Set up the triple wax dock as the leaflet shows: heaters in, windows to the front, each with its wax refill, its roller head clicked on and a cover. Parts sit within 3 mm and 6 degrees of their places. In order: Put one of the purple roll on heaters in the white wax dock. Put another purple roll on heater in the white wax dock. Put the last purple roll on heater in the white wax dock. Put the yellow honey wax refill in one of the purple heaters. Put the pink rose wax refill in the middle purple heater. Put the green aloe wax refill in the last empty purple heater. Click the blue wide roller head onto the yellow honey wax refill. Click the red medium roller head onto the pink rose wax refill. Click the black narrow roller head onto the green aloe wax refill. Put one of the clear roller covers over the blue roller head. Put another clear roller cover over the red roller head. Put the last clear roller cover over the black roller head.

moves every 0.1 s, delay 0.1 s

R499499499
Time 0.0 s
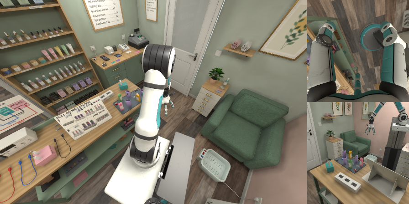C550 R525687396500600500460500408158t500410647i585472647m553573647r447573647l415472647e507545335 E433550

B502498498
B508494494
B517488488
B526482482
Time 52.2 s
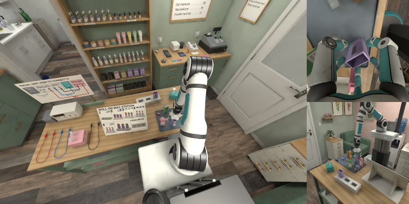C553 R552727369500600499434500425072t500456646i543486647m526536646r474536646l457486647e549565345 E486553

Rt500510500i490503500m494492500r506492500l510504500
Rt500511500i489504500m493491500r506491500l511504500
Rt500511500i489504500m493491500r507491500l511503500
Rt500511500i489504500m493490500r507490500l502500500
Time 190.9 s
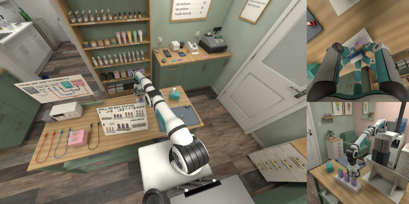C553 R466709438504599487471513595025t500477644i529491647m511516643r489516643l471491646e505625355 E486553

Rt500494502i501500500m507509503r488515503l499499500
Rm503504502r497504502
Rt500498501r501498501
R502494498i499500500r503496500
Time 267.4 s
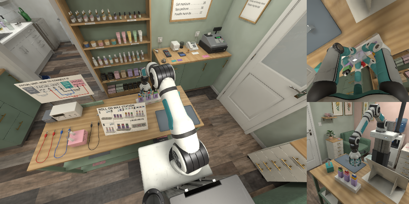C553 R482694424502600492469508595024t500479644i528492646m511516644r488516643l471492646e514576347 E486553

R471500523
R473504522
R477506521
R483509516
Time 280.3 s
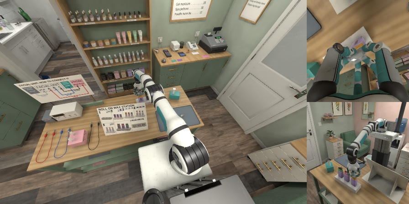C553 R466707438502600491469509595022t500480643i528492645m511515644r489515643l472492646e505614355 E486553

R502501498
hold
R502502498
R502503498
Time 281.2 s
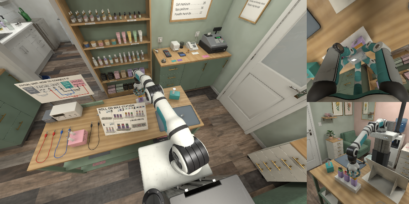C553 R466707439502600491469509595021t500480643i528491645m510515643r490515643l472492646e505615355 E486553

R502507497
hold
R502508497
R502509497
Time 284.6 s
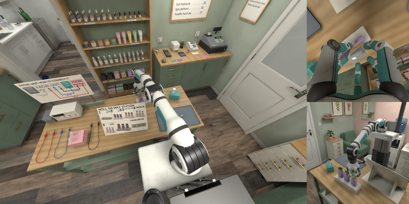C553 R466705439502600491469509595055t500465647i535489647m520529647r479529646l466489647e505614355 E486553

R502478498504500501500
R501480498504500501500
R501484498504500501500
R501489498504500501500
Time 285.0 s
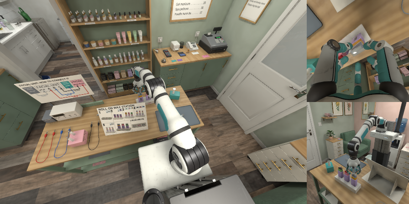C553 R466697439500600497469503595055t500465647i534489647m520529647r479529646l466489647e506600353 E486553

R502494499503500501500
R502497499
hold
hold
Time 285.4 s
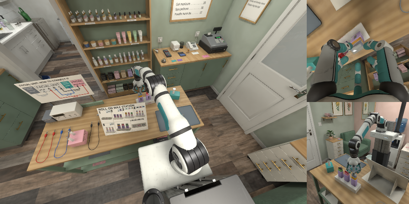C553 R466695439500600501469499595055t500465647i534489647m520529647r479529646l466489647e506594352 E486553

R507498495
R514498490
R524497486
R532497482
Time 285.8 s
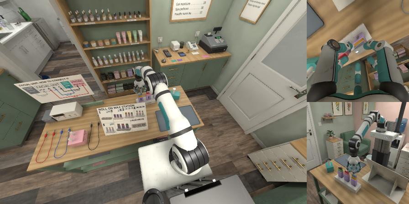C553 R470695436499600501469499595055t500465647i534489647m520529647r479529646l466489647e508591351 E486553

R536500479
R537504477
R537508477
R537511477
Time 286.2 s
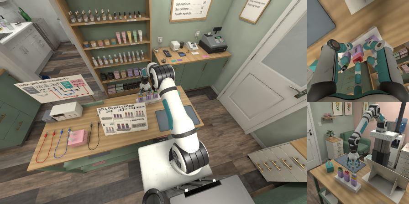C553 R485696428499600501469499595055t500465647i534489647m520529647r479529646l466489647e514577348 E486553

R536513477
R536514477
R536515478
R537517479
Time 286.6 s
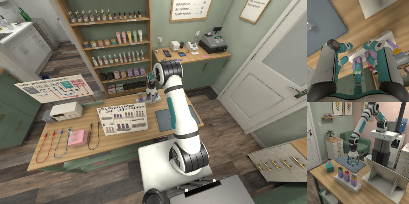C553 R500702418499600501469499595055t500465647i534489647m520529647r479529646l466489647e520570346 E486553

R537516479
R538515479
R537515479500501499500
R537515479
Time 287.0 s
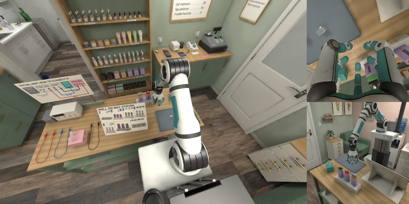C553 R516710409499600501469499595055t500465647i534489647m520529647r479529646l466489647e527568346 E486553

R536515478
R536516478
R536516478
R536516478
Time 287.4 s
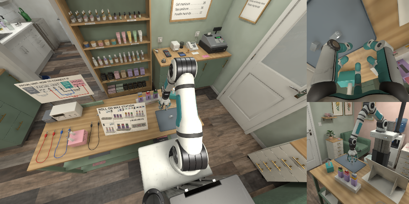C553 R531717400500600501470499595055t500465647i534489647m520529647r479529646l466489647e535567347 E486553

R534518479
R530520481
R524524485
R519526489
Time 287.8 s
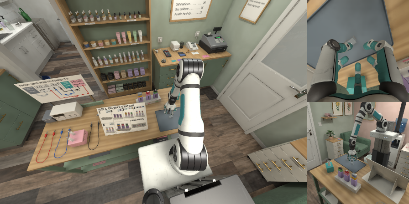C553 R545726392500600501470499595055t500465647i534489647m520529647r479529646l466489647e543570349 E486553

R513524492
R508519494
R503514497
R501512499
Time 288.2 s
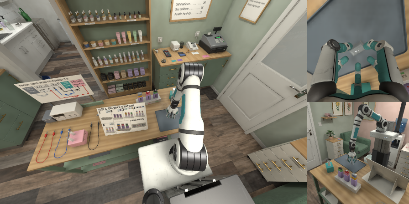C553 R550736389500600500470500595055t500465647i534489647m520529647r479529646l466489647e547577353 E486553

R500511499
R500511499
R500510499
R500509499
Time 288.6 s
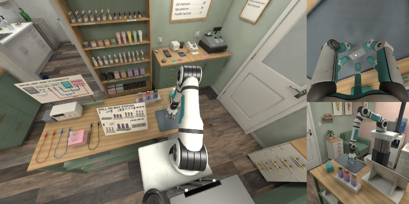C553 R550741389500600500470500595055t500465647i534489647m520529647r479529646l466489647e547582355 E486553

R500507499
R501506499
R501504500
R501503500
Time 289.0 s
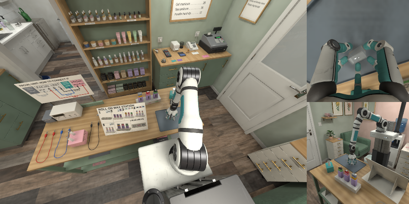C553 R550744389500600500470500595055t500465647i534489647m520529647r479529646l466489647e547585356 E486553

R500502499
R500502499
hold
hold
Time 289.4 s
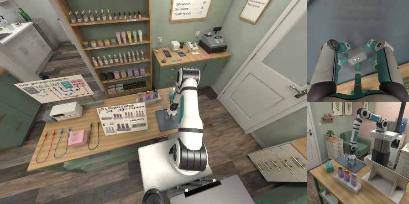C553 R550745390500600501470499595055t500465647i534489647m520529647r479529646l466489647e547586357 E486553

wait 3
R500499499
hold
hold
Rt500504500i496501500m498497500r502497500l504501500
Rt500507500i492502500m496494500r504494500l507502500
Rt500510500i489503500m494491500r506492500l510503500
Rt500511500i488504500m493490500r506491500l511504500
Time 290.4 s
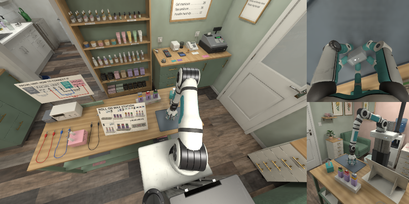C553 R550745390500600501470499595046t500469647i530490647m518526647r482526647l470490647e547586357 E486553

Rt500512500i499500499m493490500r507490500l500500499
Rt500501499i494501497m499498499r501499499l505501498
Rt500501498i489502495m498497497r502497497l510502495
Rt500503496i484504494m497495495r503495495l515504494
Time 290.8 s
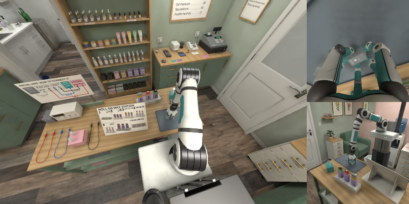C553 R550745390500600501470500595028t500478647i529492648m512518647r487518646l470491647e547586357 E486553

Ri484504493m496494495r504494495l516504493
R500499499r503495497
Rr502497498l515503494
Rm498496498
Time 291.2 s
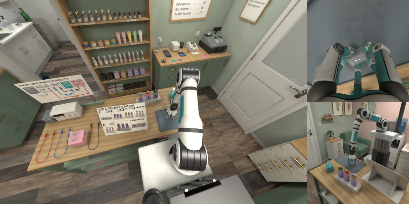C553 R550745390500600501470499595024t500479645i527493647m511516644r489516643l471492647e547586357 E486553

hold
R500496499
R500489499
R499481499
R498472501
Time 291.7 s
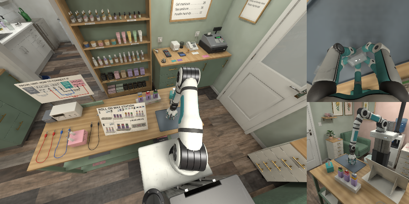C553 R550744389500600501470500595024t500479645i527493647m511516644r488516643l471492647e547584356 E486553

R494468504
R490468508
R485471512499501500500l516503494
R481475517
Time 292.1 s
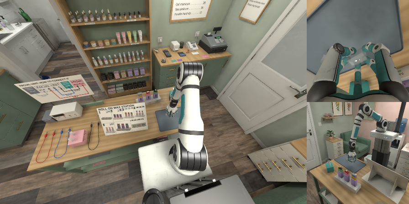C553 R547731392500600501470499595024t500479645i527493647m511516644r488516643l471492647e545574351 E486553

R478478521499500500500
R476479523499500500500i485502493
R474479523m499496498
R475479523499500500500
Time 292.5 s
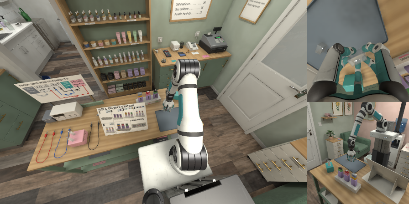C553 R538721400501600499471501596024t500479645i527493647m511516644r488516643l471492647e539570349 E486553

R476478523498500500500
R476477523
R475477522499501500500
R474478522
